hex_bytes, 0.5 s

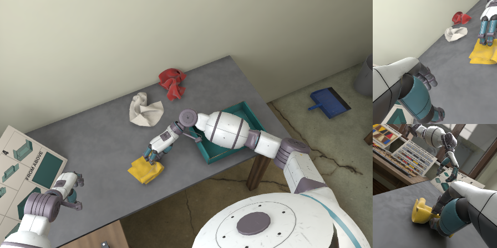R -188 1233 564, -39 88 -25, -74 -47 -48, 0, tips 22 52 151, 30 71 154, 6 70 153. L -463 1133 380, 0 100 0, 11 0 -99, 59, tips 21 -18 153, 30 -97 155, 6 -98 155. Base. Camera 2007, -3 85 52, 100 4 0

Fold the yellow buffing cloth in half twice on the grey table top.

80077D74A800800800D4D7FB73D81D8048988187FF872812800800800800800800801800800800800800800800800800800800800
